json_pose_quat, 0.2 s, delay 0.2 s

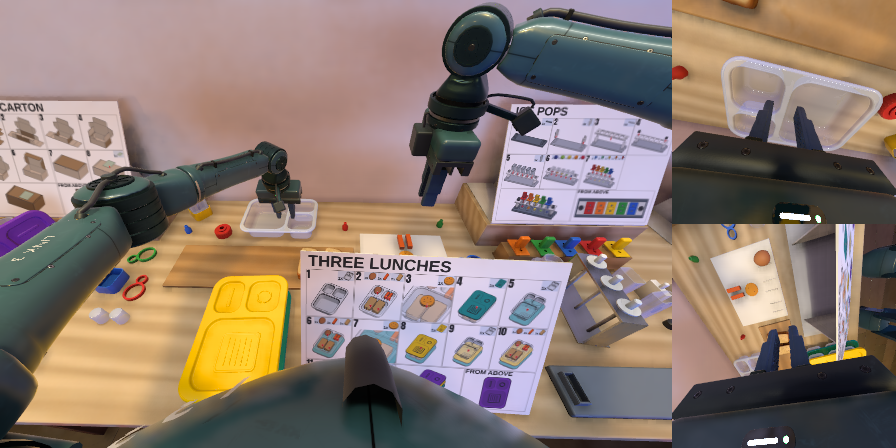R 456 -111 319, 0 0 -100, -100 -4 0, 15. L 644 210 77, 17 1 -98, -8 100 0, 30. Base. Head 6 45. Camera 110 8 578, 71 7 -70, 10 -100 0
{"right": {"position": [0.456, -0.111, 0.319], "rotation": [0.001, -0.720, 0.694, 0.000], "gripper": 0.015}, "left": {"position": [0.644, 0.210, 0.077], "rotation": [0.087, -0.038, 0.995, 0.003], "gripper": 0.030}, "base": [0.000, 0.000, 0.000], "head": [0.099, 0.778]}

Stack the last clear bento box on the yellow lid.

{"right": {"position": [0.456, -0.111, 0.320]}, "left": {"position": [0.647, 0.210, 0.053], "rotation": [0.087, -0.039, 0.995, 0.002], "gripper": 0.000}}
